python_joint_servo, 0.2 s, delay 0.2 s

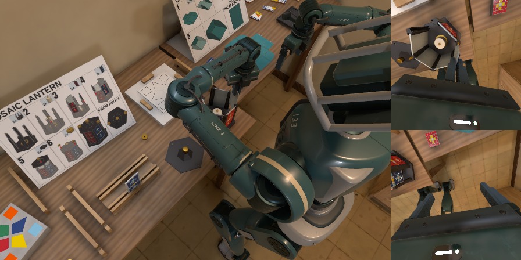R joints 101 74 -89 127 -80 98 -126, 343 -293 233, 0 0 -100, 0 -100 0, 110. L joints 97 3 -97 92 97 -84 63, 388 -70 174, 0 0 -100, -42 -91 0, 5. Torso joints 383. Base. Camera 18 544 1039, 34 -38 -86, -67 -74 6
right.servo_j([1.762, 1.293, -1.547, 2.225, -1.401, 1.703, -2.198])
right.gripper.move(0.110)
left.servo_j([1.697, 0.058, -1.689, 1.610, 1.692, -1.459, 1.107])
left.gripper.move(0.005)
torso.move(0.383)
base.move(0.000, 0.000, 0.000)

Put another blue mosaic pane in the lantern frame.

left.servo_j([1.677, 0.058, -1.702, 1.611, 1.672, -1.443, 1.107])
left.gripper.move(0.000)
